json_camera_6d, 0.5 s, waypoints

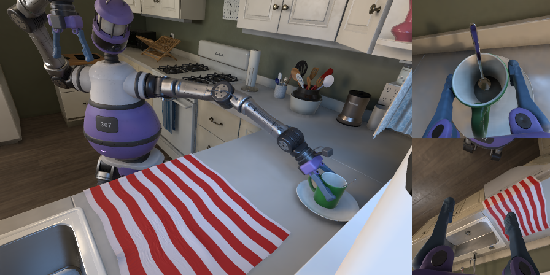R -443 -270 759, -7 87 49, 99 13 -9, 100. L 423 167 756, 63 76 -18, -62 35 -70, 100. Camera 1471, 7 -87 -49
{"right": {"position": [-0.443, -0.270, 0.759], "rotation": [0.138, -0.477, 0.868, 0.988, 0.126, -0.088], "gripper": 0.100}, "left": {"position": [0.423, 0.167, 0.756], "rotation": [0.471, -0.551, -0.689, -0.622, 0.347, -0.702], "gripper": 0.100}}

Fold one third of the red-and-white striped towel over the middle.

{"right": {"position": [-0.443, -0.270, 0.759], "rotation": [0.138, -0.477, 0.868, 0.988, 0.126, -0.088], "gripper": 0.100}, "left": {"position": [0.362, 0.112, 0.772], "rotation": [0.495, -0.507, -0.706, -0.633, 0.346, -0.693], "gripper": 0.095}}
